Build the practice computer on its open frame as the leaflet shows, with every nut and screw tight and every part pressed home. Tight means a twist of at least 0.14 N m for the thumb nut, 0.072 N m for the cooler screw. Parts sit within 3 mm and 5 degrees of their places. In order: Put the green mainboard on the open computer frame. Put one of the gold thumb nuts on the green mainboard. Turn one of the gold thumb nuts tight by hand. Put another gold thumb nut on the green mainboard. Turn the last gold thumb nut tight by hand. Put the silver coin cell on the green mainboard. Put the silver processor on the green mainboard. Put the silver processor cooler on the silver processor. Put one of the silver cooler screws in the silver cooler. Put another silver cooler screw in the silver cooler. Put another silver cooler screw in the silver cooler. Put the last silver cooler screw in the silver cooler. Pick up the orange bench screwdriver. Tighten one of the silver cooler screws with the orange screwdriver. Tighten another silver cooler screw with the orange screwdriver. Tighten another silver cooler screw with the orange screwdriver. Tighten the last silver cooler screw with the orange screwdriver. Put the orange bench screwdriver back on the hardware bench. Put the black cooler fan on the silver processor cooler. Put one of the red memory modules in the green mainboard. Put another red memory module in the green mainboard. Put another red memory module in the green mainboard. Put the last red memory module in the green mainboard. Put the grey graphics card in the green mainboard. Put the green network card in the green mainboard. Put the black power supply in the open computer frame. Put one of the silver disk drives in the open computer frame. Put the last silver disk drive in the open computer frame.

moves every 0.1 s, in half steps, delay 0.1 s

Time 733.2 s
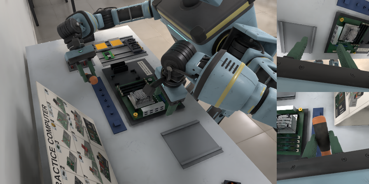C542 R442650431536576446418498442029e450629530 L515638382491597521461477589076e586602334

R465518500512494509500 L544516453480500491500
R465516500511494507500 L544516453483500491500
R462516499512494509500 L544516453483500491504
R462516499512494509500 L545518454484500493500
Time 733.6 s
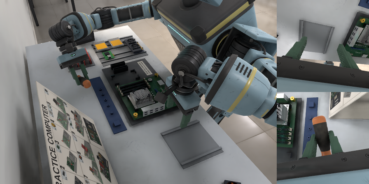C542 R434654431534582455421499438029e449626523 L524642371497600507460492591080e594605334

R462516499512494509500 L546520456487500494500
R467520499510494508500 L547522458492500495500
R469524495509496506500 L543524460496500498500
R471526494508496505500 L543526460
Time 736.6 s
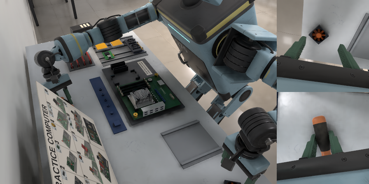C542 R415681427529590467426500433029e461624490 L562664335500600501460499592080e636621354

R498502501500500500500
R499502503
R500504500
R500504500
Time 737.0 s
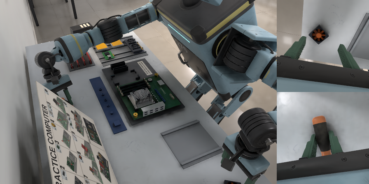C542 R414682427529590467426500433029e461624489 L562664335500600501460499592080e636621354

R500504500
Re511496479
R500504500
R500504500
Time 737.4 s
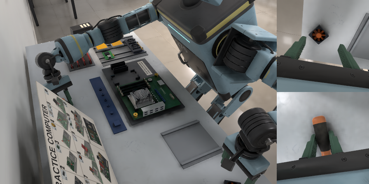C542 R414683427530590467426500433029e463623487 L562664335500600501460499592080e636621354

R500506500e491510512
R500500500e500500500
hold
hold
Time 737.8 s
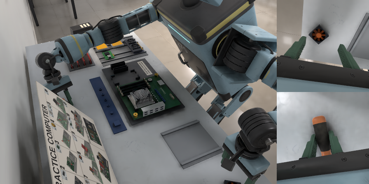C542 R414683427529590467426500433029e462623487 L562664335500600501460499592080e636621354

hold
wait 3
R501500502
R501500502500500500515
hold
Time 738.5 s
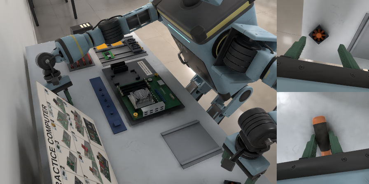C542 R415683427530590467426500433031e463623487 L562664335500600501460499592080e636621354

hold
hold
hold
R500500500500500500500
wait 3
R499492498e493502511
R501484497e485502525
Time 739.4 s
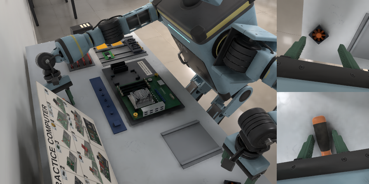C542 R415683427530590467426500433044e462624487 L562664335500600501460499592080e636621354

R502474499
R501468497500500500480
R498470497
R499474494500500500460
